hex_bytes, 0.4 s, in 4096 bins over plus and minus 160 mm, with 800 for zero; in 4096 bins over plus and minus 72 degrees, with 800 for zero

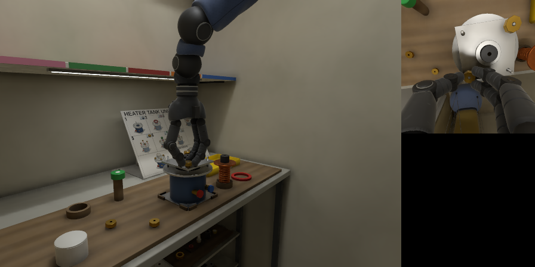R -37 188 655, 0 100 0, 80 0 60, 13, tips 0 -19 176, 15 16 177, -15 16 178. Base. Camera 344, 0 17 99, 100 -1 0

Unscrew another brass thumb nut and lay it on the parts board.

7E37F87FD8037F635DFFF800800800800800800800800800800800800
